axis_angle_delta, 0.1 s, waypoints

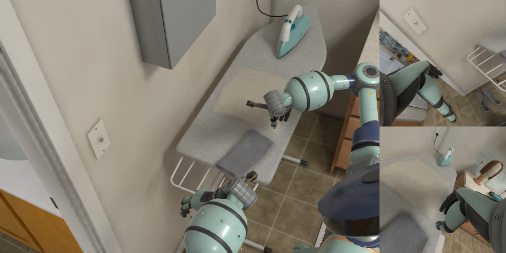R 393 -446 965, 1 0 -100, 1 -100 0, 27, tips 15 26 124, 21 68 125, 4 68 125, -13 68 121. L 427 52 1061, 0 0 -100, -100 0 0, 96, tips 15 12 123, 21 -106 124, 4 -106 125, -13 -107 122. Camera 117 577 2097, 36 -57 -74, -89 -45 -8

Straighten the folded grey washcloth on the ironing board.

right position: 0.5 1.3 0.4; rotation: 0.07 0.09 0.99 10.1; gripper: 3.0; thumb: 0.0 -0.2 0.0; index: 0.0 0.2 0.0; middle: 0.0 0.2 0.0; ring: 0.0 0.2 0.0
left position: 0.0 0.0 0.0; rotation: -0.66 -0.75 -0.09 0.1
